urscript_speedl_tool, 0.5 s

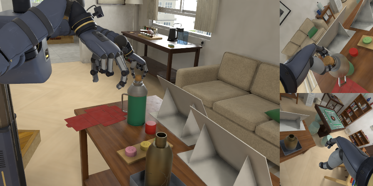R -76 227 637, 0 100 0, 90 0 -44, 65, tips 15 7 124, 24 86 126, 6 86 126, -10 40 66, -22 39 60. L 13 452 1356, 0 100 0, -100 0 -10, 30, tips 15 -23 124, 24 -69 125, 6 -67 125, -10 -43 56, -22 -42 51. Camera 749, 2 38 93, 100 -5 0

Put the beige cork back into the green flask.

speedl(in_tool([0.000, 0.000, 0.000, 0.00, 0.00, 0.00]), a=5) # right
rq_move(84) # right
set_thumb([0.000, 0.000, 0.000]) # right
set_index([0.000, 0.000, 0.000]) # right
set_middle([0.000, 0.000, 0.000]) # right
set_ring([0.000, 0.000, 0.000]) # right
set_little([0.000, 0.000, 0.000]) # right
speedl(in_tool([0.000, 0.000, 0.012, 0.00, 0.00, 0.00]), a=5) # left
rq_move(214) # left
set_thumb([-0.001, 0.011, 0.004]) # left
set_index([0.001, -0.006, 0.002]) # left
set_middle([0.000, -0.005, 0.003]) # left
set_ring([0.000, 0.000, 0.000]) # left
set_little([0.000, 0.000, 0.000]) # left
